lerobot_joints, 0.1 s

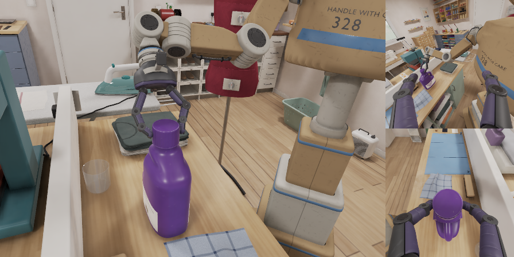R joints 56 -1 56 69 4 -102 3, 576 -384 241, 53 48 -70, 67 -74 0, 50, tips 0 -38 146, 0 29 146. L joints 73 48 -22 117 -68 42 171, 300 115 563, -12 -95 -29, -98 16 -14, 126, tips 0 75 146, 0 -74 147. Torso joints 687. Camera 991 -159 519, -81 -31 -50, -39 92 6
{"right_j1.pos": 56.1, "right_j2.pos": -1.3, "right_j3.pos": 56.4, "right_j4.pos": 69.1, "right_j5.pos": 3.6, "right_j6.pos": -101.8, "right_j7.pos": 2.5, "right_grip.pos": 40, "right_thumb_x.pos": 0.0, "right_thumb_y.pos": -37.7, "right_thumb_z.pos": 145.5, "right_index_x.pos": 0.0, "right_index_y.pos": 28.8, "right_index_z.pos": 146.0, "left_j1.pos": 72.8, "left_j2.pos": 47.8, "left_j3.pos": -22.4, "left_j4.pos": 117.3, "left_j5.pos": -68.0, "left_j6.pos": 41.6, "left_j7.pos": 171.0, "left_grip.pos": 100, "left_thumb_x.pos": 0.0, "left_thumb_y.pos": 74.6, "left_thumb_z.pos": 146.0, "left_index_x.pos": 0.0, "left_index_y.pos": -74.1, "left_index_z.pos": 146.5, "t1.pos": 687.5}

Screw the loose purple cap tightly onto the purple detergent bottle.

{"right_j1.pos": 49.2, "right_j2.pos": -8.6, "right_j3.pos": 50.8, "right_j4.pos": 83.3, "right_j5.pos": 9.7, "right_j6.pos": -95.6, "right_j7.pos": 12.1, "right_grip.pos": 28, "right_thumb_x.pos": 0.0, "right_thumb_y.pos": -13.6, "right_thumb_z.pos": 139.7, "right_index_x.pos": 0.0, "right_index_y.pos": -5.3, "right_index_z.pos": 133.0, "left_j1.pos": 72.9, "left_j2.pos": 47.8, "left_j3.pos": -22.3, "left_j4.pos": 117.3, "left_j5.pos": -68.0, "left_j6.pos": 41.5, "left_j7.pos": 171.1, "left_grip.pos": 100, "left_thumb_x.pos": 0.0, "left_thumb_y.pos": 74.6, "left_thumb_z.pos": 146.0, "left_index_x.pos": 0.0, "left_index_y.pos": -74.1, "left_index_z.pos": 146.5, "t1.pos": 687.2}
